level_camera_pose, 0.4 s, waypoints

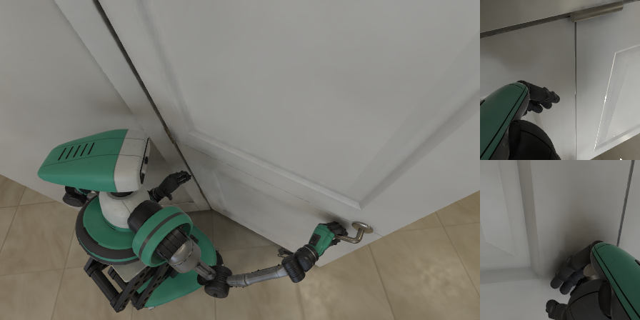R 286 897 188, 85 52 6, 18 -41 90, 14, tips 15 32 124, 21 61 125, 4 62 125, -12 61 122, -28 64 109. L -329 904 405, 73 -53 -43, -45 11 -89, 96, tips 15 12 123, 21 -106 124, 4 -106 125, -13 -107 122, -28 -104 102. Camera 1738, -6 87 50, 100 7 0
R572724297585552506518459590014t500500500i500500500m500500500r500500500l500500500 L418726351573447457455511411096t500500500i500500500m500500500r500500500l500500500

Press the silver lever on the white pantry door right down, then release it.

R575727295585552507518459590014t500499501m500501500 L418726351574448457456512411096
